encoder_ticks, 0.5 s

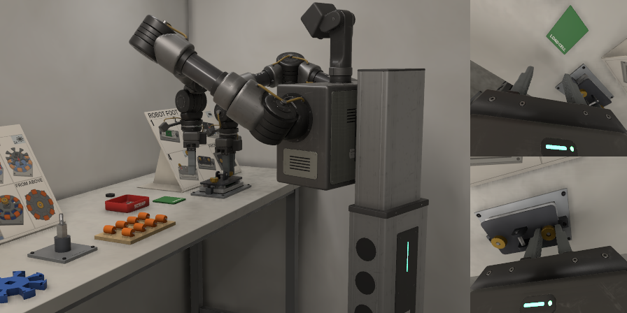R joints 110 -1 -110 88 -70 21 -20, 516 -6 57, 0 0 -100, 33 -94 0, 26. L joints 130 29 -126 126 -59 20 -131, 436 222 107, 0 0 -100, 74 -67 0, 58. Torso joints 648. Base. Camera -976 1394 430, 71 -68 -15, -69 -72 -1
3298,2034,793,3050,1253,2281,1823,26,3530,2380,614,3482,1380,2274,563,58,648,0,0,2048

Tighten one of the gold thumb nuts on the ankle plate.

3298,2033,790,3049,1256,2281,2516,0,3528,2380,614,3481,1381,2273,562,58,649,0,0,2048
